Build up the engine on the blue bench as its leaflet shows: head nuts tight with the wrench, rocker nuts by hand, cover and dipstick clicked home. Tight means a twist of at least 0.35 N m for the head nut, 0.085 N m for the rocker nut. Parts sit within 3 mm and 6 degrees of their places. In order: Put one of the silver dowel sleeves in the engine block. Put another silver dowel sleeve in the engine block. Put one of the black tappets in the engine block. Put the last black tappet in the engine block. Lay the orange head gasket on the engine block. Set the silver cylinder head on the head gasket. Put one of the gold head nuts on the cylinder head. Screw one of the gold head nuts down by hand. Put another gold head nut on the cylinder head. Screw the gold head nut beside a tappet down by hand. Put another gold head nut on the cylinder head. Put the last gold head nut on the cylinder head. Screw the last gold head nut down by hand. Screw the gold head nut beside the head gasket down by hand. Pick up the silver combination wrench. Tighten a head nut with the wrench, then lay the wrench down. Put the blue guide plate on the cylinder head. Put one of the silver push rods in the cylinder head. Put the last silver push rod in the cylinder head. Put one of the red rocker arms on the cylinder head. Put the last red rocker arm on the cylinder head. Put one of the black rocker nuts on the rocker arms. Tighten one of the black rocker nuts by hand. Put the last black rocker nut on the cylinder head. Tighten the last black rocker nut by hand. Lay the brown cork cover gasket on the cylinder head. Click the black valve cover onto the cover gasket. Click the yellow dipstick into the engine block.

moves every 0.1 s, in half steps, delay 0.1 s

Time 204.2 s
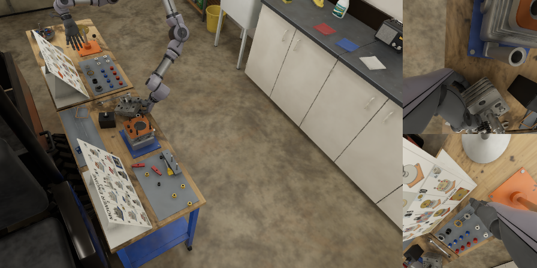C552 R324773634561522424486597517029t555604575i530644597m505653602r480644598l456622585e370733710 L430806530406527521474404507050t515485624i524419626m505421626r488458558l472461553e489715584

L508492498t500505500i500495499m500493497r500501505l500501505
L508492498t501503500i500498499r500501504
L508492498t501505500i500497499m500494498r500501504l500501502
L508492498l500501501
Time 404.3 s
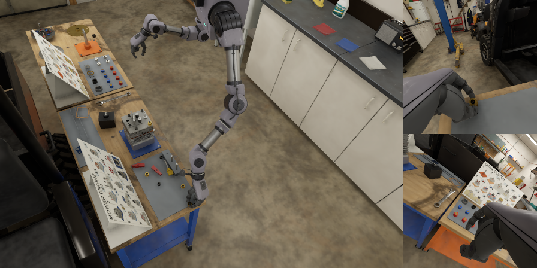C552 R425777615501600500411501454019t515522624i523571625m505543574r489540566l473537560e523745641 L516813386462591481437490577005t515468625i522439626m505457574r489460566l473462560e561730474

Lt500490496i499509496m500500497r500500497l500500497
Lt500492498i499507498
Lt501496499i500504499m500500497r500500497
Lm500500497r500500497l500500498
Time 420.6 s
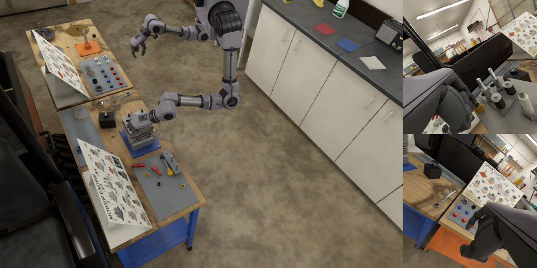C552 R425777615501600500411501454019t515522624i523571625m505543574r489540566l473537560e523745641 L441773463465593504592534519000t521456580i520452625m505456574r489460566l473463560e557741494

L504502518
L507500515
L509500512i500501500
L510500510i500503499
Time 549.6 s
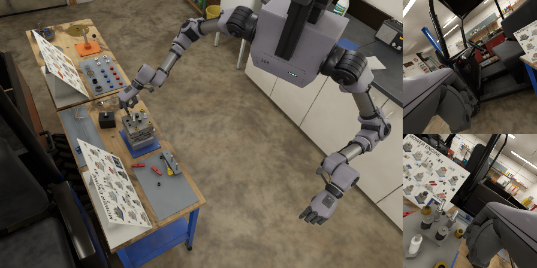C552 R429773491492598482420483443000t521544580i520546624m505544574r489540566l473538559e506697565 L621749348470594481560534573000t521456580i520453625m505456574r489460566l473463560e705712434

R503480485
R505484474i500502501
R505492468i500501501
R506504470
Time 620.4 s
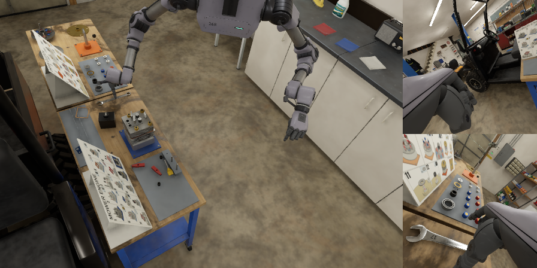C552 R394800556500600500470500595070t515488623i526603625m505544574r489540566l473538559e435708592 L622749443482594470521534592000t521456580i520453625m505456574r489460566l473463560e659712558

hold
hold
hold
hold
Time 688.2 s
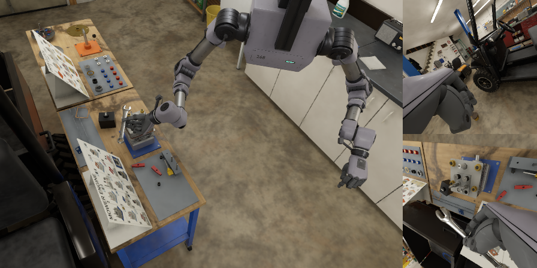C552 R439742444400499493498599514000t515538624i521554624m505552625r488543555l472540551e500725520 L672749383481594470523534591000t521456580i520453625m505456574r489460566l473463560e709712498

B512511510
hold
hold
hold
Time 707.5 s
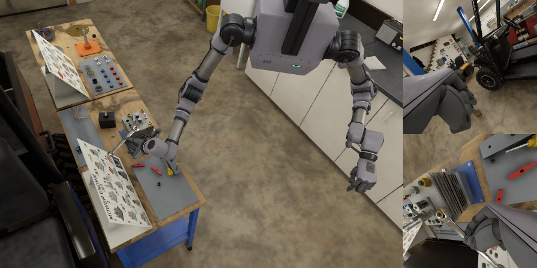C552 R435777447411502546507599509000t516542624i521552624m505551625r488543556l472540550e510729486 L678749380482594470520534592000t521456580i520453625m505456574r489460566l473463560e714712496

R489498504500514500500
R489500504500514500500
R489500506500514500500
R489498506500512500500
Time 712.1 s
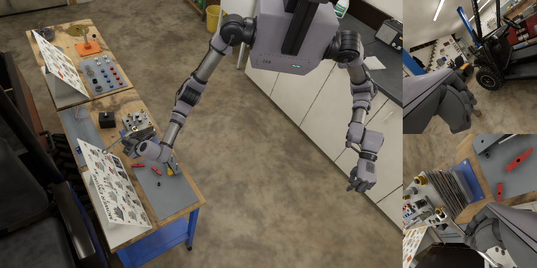C552 R431776447417503556509599508000t516541624i521553624m505551625r488542557l472540551e507726479 L678749380482594470520534592000t521456580i520453625m505456574r489460566l473463560e714712496

R490498492t500504499
R495498495
hold
R500500498
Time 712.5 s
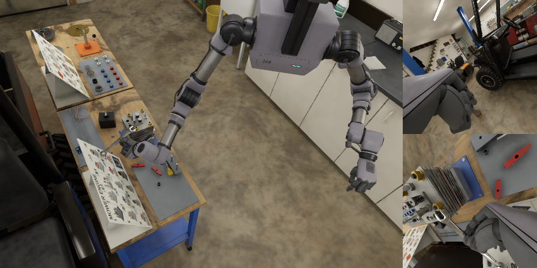C552 R429776446417503556509599508000t516541624i521553624m505551625r488542557l472540551e506725476 L678749380482594470520534592000t521456580i520453625m505456574r489460566l473463560e714712496

hold
hold
R505496493500494502500
R511492485501486504500
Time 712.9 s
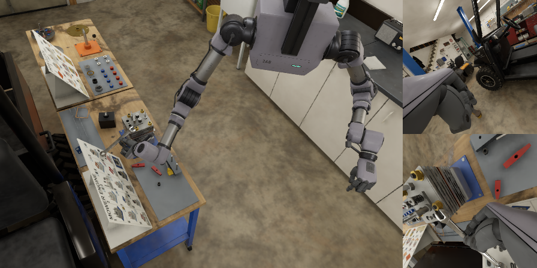C552 R429776446417503556509599508000t516541624i521553624m505551625r488542557l472540551e506725476 L678749380482594470520534592000t521456580i520453625m505456574r489460566l473463560e714712496

R520488479501476504500
R526486478501470506500
R535490484501468504500
R545496490500466502500
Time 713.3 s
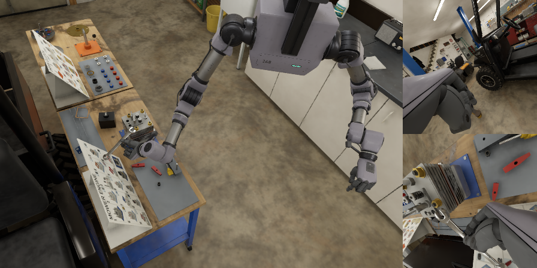C552 R433774441410500543504599509000t516541624i521553624m505551625r488542557l472540551e509728481 L678749380482594470520534592000t521456580i520453625m505456574r489460566l473463560e714712496

R548500496500466502500
R549500498500466502500
R551498497500466500500
R549498498502466500500
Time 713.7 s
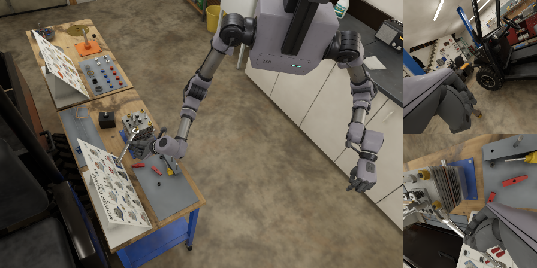C552 R442773439402499520501599510000t516541624i521553624m505551625r488542557l472540551e516732494 L678749380482594470520534592000t521456580i520453625m505456574r489460566l473463560e714712495

R547500500502466502500
R546502504500466502500
R544502515500468500500
R542502524500468500500
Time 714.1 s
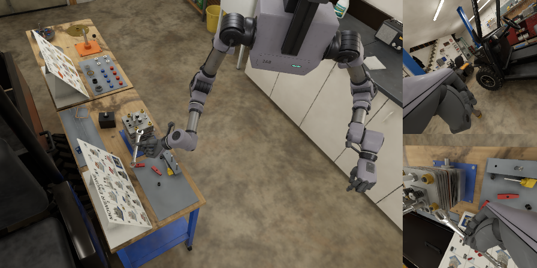C552 R452773438400499496499599511000t516541624i521553624m505551625r488542557l472540551e522733507 L678749380482594470520534592000t521456580i520453625m505456574r489460566l473463560e714712495

R541502528500468500500
R541504530500470500500
R541504530500470502500
R543504530500470502500
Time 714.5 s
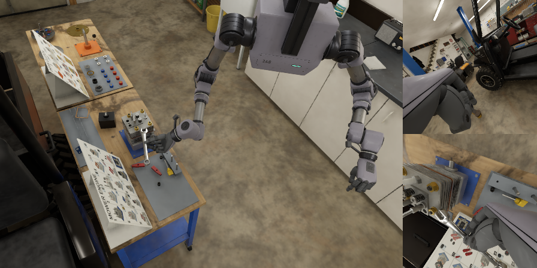C552 R461774442403500474497599510000t516541624i521553624m505551625r488542557l472540551e527730523 L678749380482594470520534592000t521456580i520453625m505456574r489460566l473463560e714712496

R541504530500470500500
R537504529500470500500
R525506531500476500500
R515508532500484500500
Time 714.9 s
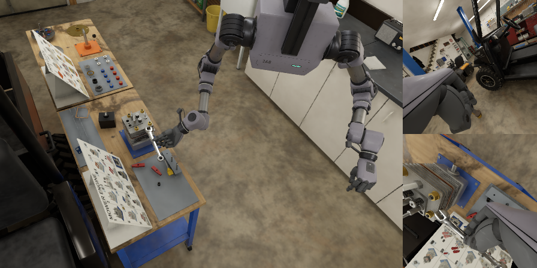C552 R470775448411499454494599509000t516541624i521553624m505551625r488542557l472540551e531725537 L678749380482594470520534592000t521456580i520453625m505456574r489460566l473463560e714712495

R503508524
R497506517
R496504509
hold
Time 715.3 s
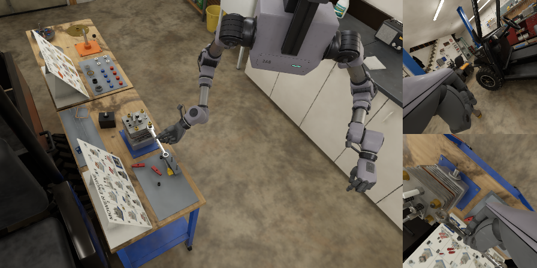C552 R472776453415499448494599509000t516541624i521553624m505551625r488542557l472540551e530721543 L678749380482594470520534592000t521456580i520453625m505456574r489460566l473463560e714712496

hold
hold
hold
R498500502498500500500
R499502504498502498500
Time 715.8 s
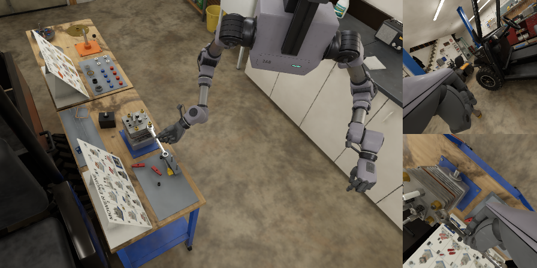C552 R471777453415499448494599509000t516541624i521553624m505551625r488542557l472540551e530720543 L678749380482594470520534592000t521456580i520453625m505456574r489460566l473463560e714712496

R499502506498502498500
R499500504
R497500505
R497500507t500505498i500499500m500496498
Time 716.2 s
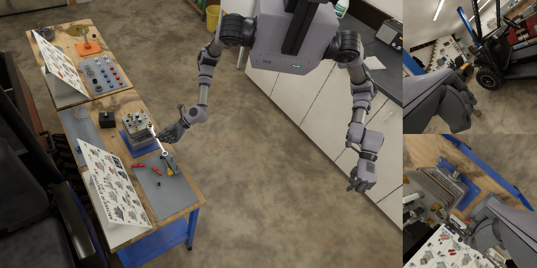C552 R471777454414499449494600508000t516541624i521552624m505551625r488542557l472540551e529720544 L678749380482594470520534592000t521456580i520453625m505456574r489460566l473463560e714712496

R499500506
R499500506
Ri500498499
hold
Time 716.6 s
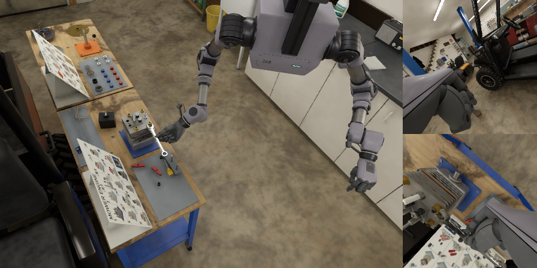C552 R471777455414499449494600507000t515542623i521553625m505551625r488542557l472540551e529719545 L678749380482594470520534592000t521456580i520453625m505456574r489460566l473463560e714712496

hold
hold
hold
Rt502505499
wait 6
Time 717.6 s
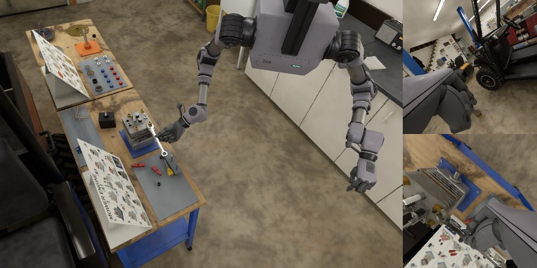C552 R471777455414499449494600507000t515542624i521553624m505551625r488542557l472540551e529719545 L678749380482594470520534592000t521456580i520453625m505456574r489460566l473463560e714712496

hold
hold
hold
hold
hold
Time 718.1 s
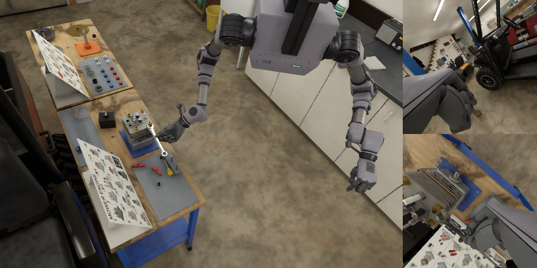C552 R471777455414499449494600507000t515542624i521553624m505551625r488542557l472540551e529719545 L678749380482594470520534592000t521456580i520453625m505456574r489460566l473463560e714712496

hold
Rt503505498m500495498
hold
hold
hold
hold
Rt500504499
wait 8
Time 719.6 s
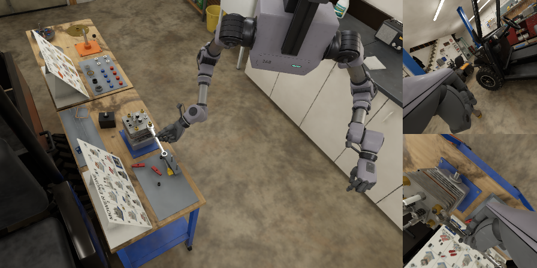C552 R471777455414499449494600508000t516541624i521553624m505551625r488542557l472540551e529719545 L678749380482594470520534592000t521456580i520453625m505456574r489460566l473463560e714712496

R500500500
R501500496
hold
R502498498
R500498502
R501500504
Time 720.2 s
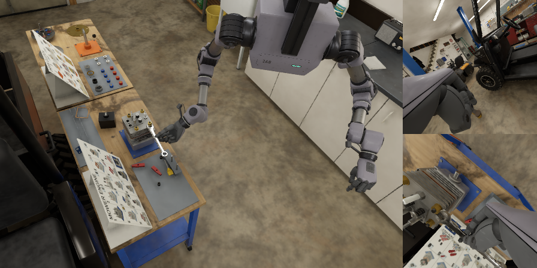C552 R471777455414499449494600508000t516542624i521553624m505551625r488542557l472540551e529720544 L678749380482594470520534592000t521456580i520453625m505456574r489460566l473463560e714712496

R499500504
R497500507
R496498509
R496498509
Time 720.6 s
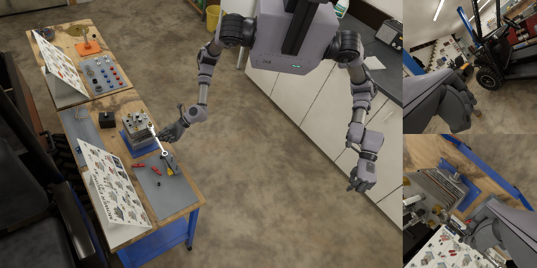C552 R471777455414499449494600507000t516542624i521553624m505551625r488542557l472540551e529719545 L678749380482594470520534592000t521456580i520453625m505456574r489460566l473463560e714712496

R497500507
R498500502
hold
hold
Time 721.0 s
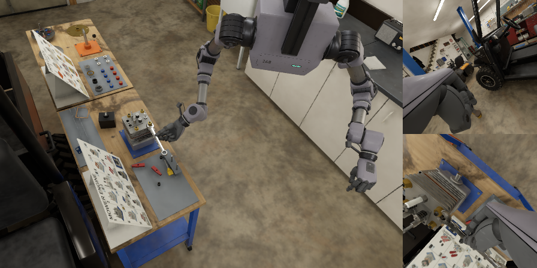C552 R471777457414499449494600508000t516541624i521553624m505551625r488542557l472540551e528718546 L678749380482594470520534592000t521456580i520453625m505456574r489460566l473463560e714712496

hold
hold
hold
hold
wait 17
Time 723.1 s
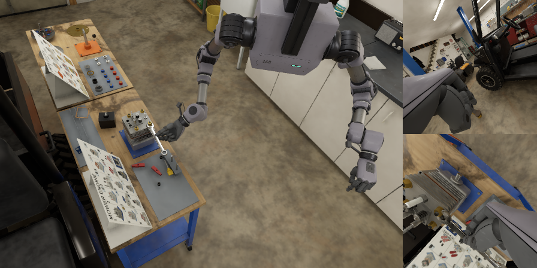C552 R471777457414499449494600508000t516541624i521553624m505551625r488542557l472540551e528718546 L678749380482594470520534592000t521456580i520453625m505456574r489460566l473463560e714712496

hold
hold
hold
hold
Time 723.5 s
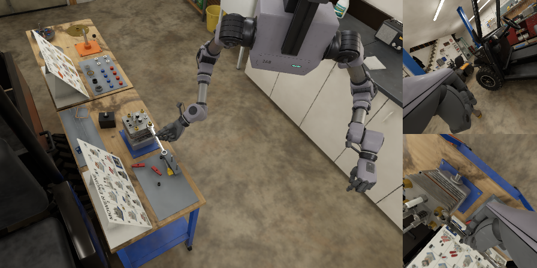C552 R471777457414499449494600508000t516541624i521553624m505551625r488542557l472540551e528718546 L678749380482594470520534592000t521456580i520453625m505456574r489460566l473463560e714712496

hold
hold
hold
hold
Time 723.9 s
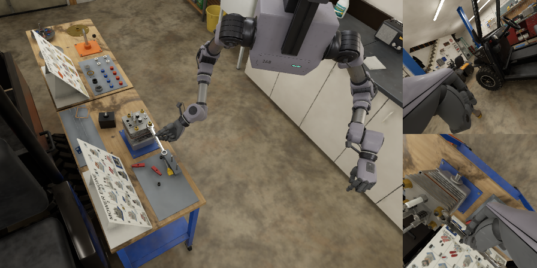C552 R471777457414499449494600508000t516541624i521553624m505551625r488542557l472540551e528718546 L678749380482594470520534592000t521456580i520453625m505456574r489460566l473463560e714712496

hold
Rt500505498i500499500m500494497
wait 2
R499500504
R499500506
R498500509
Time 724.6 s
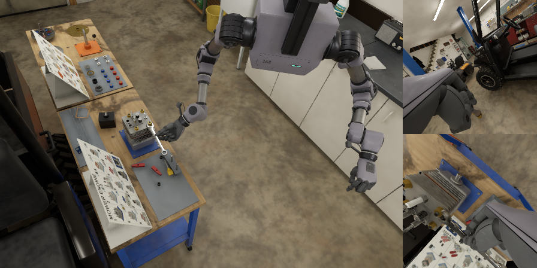C552 R471777457414499449494600508000t515541624i521553625m505551625r488542557l472540551e528718546 L678749380482594470520534592000t521456580i520453625m505456574r489460566l473463560e714712496

R498500509
R496500509
R496500509
R497498507
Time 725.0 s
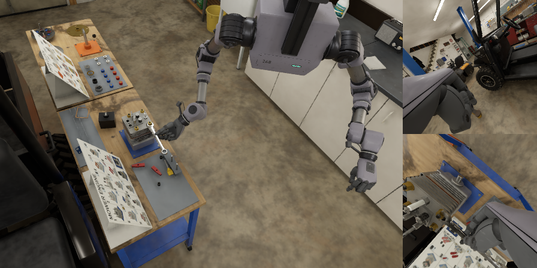C552 R470777459414499449494600508000t515541624i521553625m505551625r488542557l472540551e527717547 L678749380482594470520534592000t521456580i520453625m505456574r489460566l473463560e714712496

R499498504
hold
hold
R498500498500504500500
R495500497500510500500
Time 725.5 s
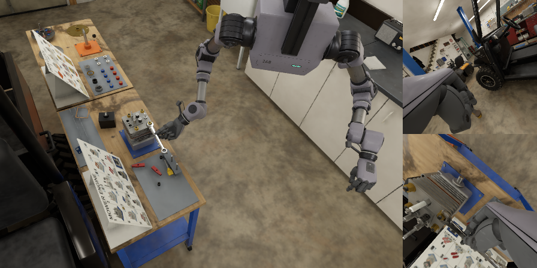C552 R470777459414499449494600508000t515541624i521553625m505551625r488542557l472540551e527716548 L678749380482594470520534592000t521456580i520453625m505456574r489460566l473463560e714712496

R492500493500516500500
R490500492500520500500
R488500490500522500500
R488498490500522500500
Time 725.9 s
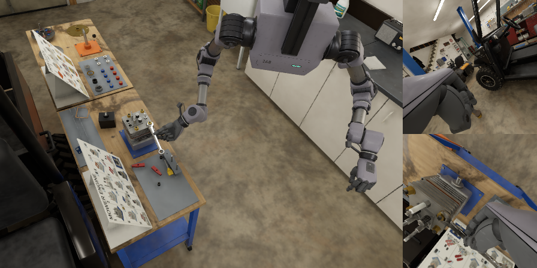C552 R469777458410499457495600508000t515541624i521553625m505551625r488542557l472540551e529720544 L678749380482594470520534592000t521456580i520453625m505456574r489460566l473463560e714712496

R488498492500522500500
R488498492498522500500
R488500492498522500500
R486500493500522500500
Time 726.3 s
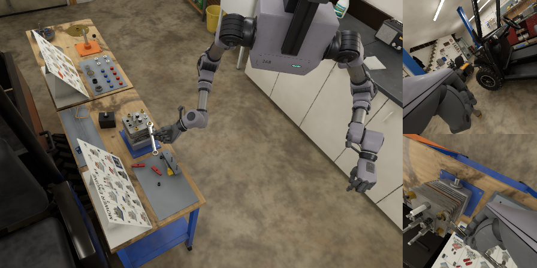C552 R466777457404499472497600509000t515541624i521553625m505551625r488542557l472540551e530724537 L678749380482594470520534592000t521456580i520453625m505456574r489460566l473463560e714712496

R486500493500522500500
R486500493500522500500
R486498493500522500500
R484498493500522500500
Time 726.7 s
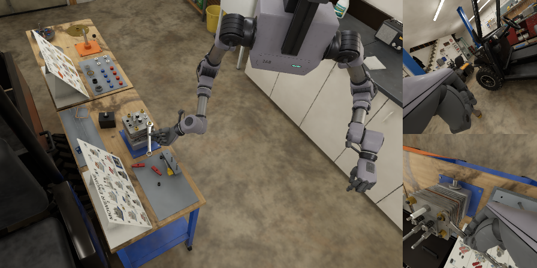C552 R463777456401499487498600509000t515541624i521553625m505551625r488542557l472540551e529728529 L678749380482594470520534592000t521456580i520453625m505456574r489460566l473463560e714712496

R483498496500522500500
R483498496500522500500
R485498497500518502500
R487498497500514502500
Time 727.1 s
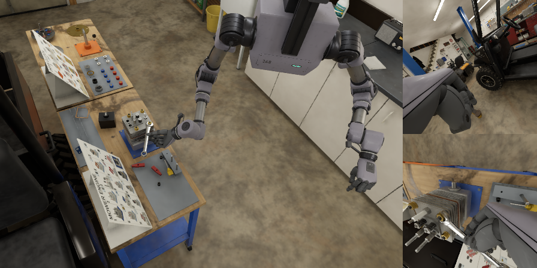C552 R461777456400500503500600509000t515541624i521553625m505551625r488542557l472540551e528731521 L678749380482594470520534592000t521456580i520453625m505456574r489460566l473463560e714712496

hold
Rt502505499
hold
hold
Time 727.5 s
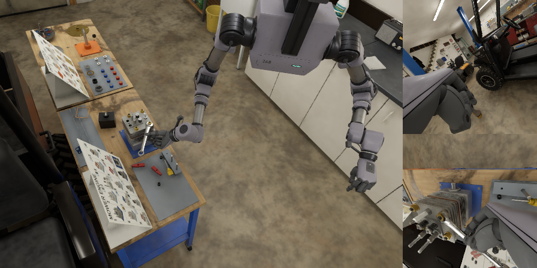C552 R459777456400499509500600510000t516541624i521553625m505551625r488542557l472540551e527731518 L678749380482594470520534592000t521456580i520453625m505456574r489460566l473463560e714712496

R496500501500504500500
R492500500500508500500
R489500498500512500500
R490498500500516500500
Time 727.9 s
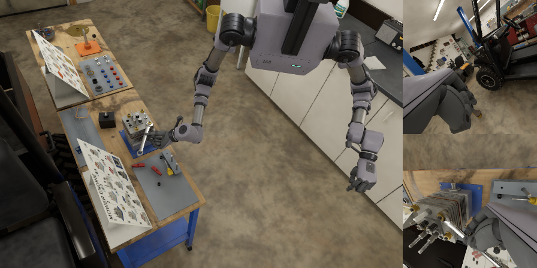C552 R459777456401499512500600510000t516541624i521553625m505551625r488542557l472540551e526732517 L678749380482594470520534592000t521456580i520453625m505456574r489460566l473463560e714712496

R488498501500518500500
R486498501500518500500
R488500501500514500500
R490500500498510500500t500505498i500498499
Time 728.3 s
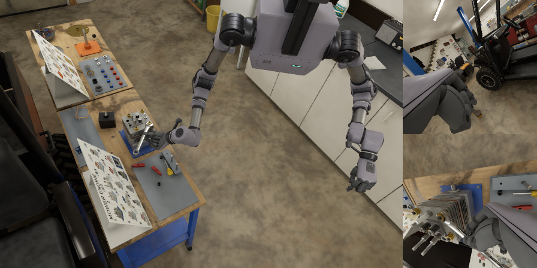C552 R457777456403499523501600510000t516541624i521553625m505551625r488542557l472540551e524732512 L678749380482594470520534592000t521456580i520453625m505456574r489460566l473463560e714712496

hold
R496500501500502500500
hold
hold
